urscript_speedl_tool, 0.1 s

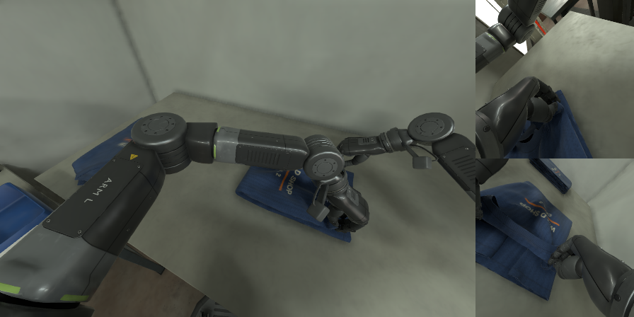R 337 424 342, -7 100 4, -90 -8 43, 0, tips 14 57 117, 22 53 125, 2 58 126, -12 49 121, -28 52 109. L 244 424 154, 1 100 0, -90 0 43, 0, tips 14 -51 119, 21 -59 126, 3 -55 124, -13 -50 122, -27 -53 110. Base. Head 5 38. Camera 463, -1 74 68, 100 2 0

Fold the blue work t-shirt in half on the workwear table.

speedl(in_tool([0.000, 0.000, 0.000, 0.00, 0.00, 0.00]), a=5) # right
rq_move(255) # right
set_thumb([0.000, 0.000, 0.000]) # right
set_index([0.000, 0.000, 0.000]) # right
set_middle([0.000, 0.000, 0.000]) # right
set_ring([0.000, 0.000, 0.000]) # right
set_little([0.000, 0.000, 0.000]) # right
speedl(in_tool([0.002, 0.005, 0.000, 0.00, 0.00, 0.00]), a=5) # left
rq_move(255) # left
set_thumb([0.000, 0.000, 0.000]) # left
set_index([0.000, 0.000, 0.000]) # left
set_middle([0.000, 0.000, 0.000]) # left
set_ring([0.000, 0.000, 0.000]) # left
set_little([0.000, 0.000, 0.000]) # left
set_base([0.000, 0.000, 0.00])
set_head([0.00, 0.00])
